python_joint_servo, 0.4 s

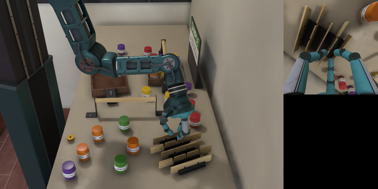R joints -7 9 90 -33 -76 -123, 474 -12 910, 0 0 -100, -66 75 0, 21, tips 0 -19 152, 16 9 153, -16 9 153. Torso joints 834. Base. Camera 608 -783 1632, -26 77 -59, 95 31 -1
arm.servo_j([-0.117, 0.152, 1.572, -0.575, -1.327, -2.143])
arm.gripper.move(0.021)
arm.move_thumb(0.000, -0.019, 0.152)
arm.move_index(0.016, 0.009, 0.153)
arm.move_middle(-0.016, 0.009, 0.153)
torso.move(0.834)
base.move(0.000, 0.000, 0.000)

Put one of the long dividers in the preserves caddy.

arm.servo_j([-0.120, 0.158, 1.440, -0.597, -1.224, -2.068])
arm.move_index(0.017, 0.009, 0.153)
arm.move_middle(-0.017, 0.009, 0.153)
